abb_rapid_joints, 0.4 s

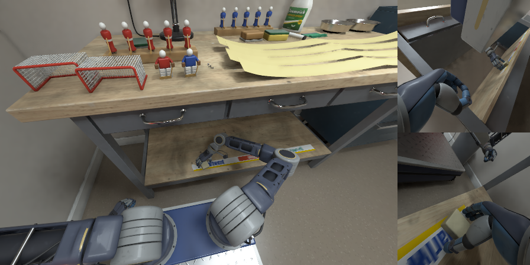R joints 68 102 73 114 -73 61 -68, 555 -130 267, -1 2 -100, -26 97 2, 73, tips 12 -3 104, 18 82 105, 3 82 105, -11 82 102. L joints 87 69 1 130 -126 -74 -15, 370 261 345, 57 -51 -65, -48 43 -76, 0, tips 14 -34 90, 16 -42 91, 6 -38 53, -8 -36 47. Torso joints 67. Head -10 48. Camera 139 -14 1056, 66 -12 -75, -18 -98 0
T_ROB_R: MoveAbsJ [67.9,102.3,73.3,113.8,-72.9,61.5,-67.5], vmax, fine, tool0;
T_ROB_R: g_MoveTo 72.6;
T_ROB_R: Set_thumb [12.1,-3.2,104.2];
T_ROB_R: Set_index [17.5,82.1,105.2];
T_ROB_R: Set_middle [3.2,81.8,105.3];
T_ROB_R: Set_ring [-10.8,82.4,102.3];
T_ROB_L: MoveAbsJ [87.4,69.4,1.5,130.3,-125.8,-73.7,-15.0], vmax, fine, tool0;
T_ROB_L: g_MoveTo 0.0;
T_ROB_L: Set_thumb [14.3,-34.2,90.3];
T_ROB_L: Set_index [16.2,-41.6,91.1];
T_ROB_L: Set_middle [5.6,-37.7,52.8];
T_ROB_L: Set_ring [-8.2,-36.3,47.1];
Set_torso [67.0];
Set_head [-10.3,48.1];

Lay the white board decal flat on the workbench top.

T_ROB_R: MoveAbsJ [67.9,102.5,72.9,113.5,-73.3,61.2,-67.7], vmax, fine, tool0;
T_ROB_R: g_MoveTo 65.8;
T_ROB_R: Set_thumb [12.1,2.8,104.2];
T_ROB_R: Set_index [17.5,77.1,105.2];
T_ROB_R: Set_middle [3.2,76.8,105.3];
T_ROB_R: Set_ring [-10.8,77.4,102.3];
T_ROB_L: g_MoveTo 0.2;
T_ROB_L: Set_thumb [18.0,-52.9,76.7];
T_ROB_L: Set_index [20.4,-24.9,77.0];
T_ROB_L: Set_middle [5.6,-37.7,52.7];
T_ROB_L: Set_ring [-8.2,-35.6,46.9];
